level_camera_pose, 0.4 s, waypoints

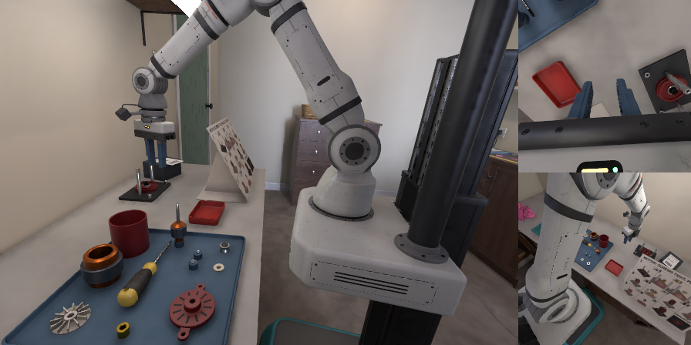R -290 212 687, 0 100 0, -90 0 43, 32. Base. Camera 1164, 2 31 95, 100 -6 0
R427553422500600500410500543032 B500500500

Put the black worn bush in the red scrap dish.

R404554454500600501410499543032
